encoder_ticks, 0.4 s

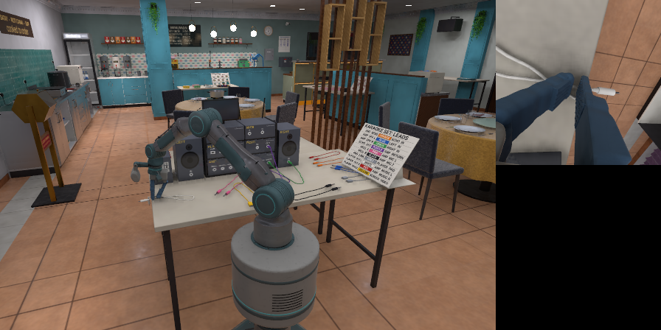R joints -43 47 78 7 50 38, 508 484 815, 0 13 -99, -1 99 13, 9. Torso joints 65. Base. Camera -931 313 1511, 91 -20 -36, -22 -98 -1
1555,2577,2933,2129,2621,2483,9,65,0,0,2048

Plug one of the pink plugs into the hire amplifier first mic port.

1555,2580,2933,2132,2619,2480,9,65,0,0,2048
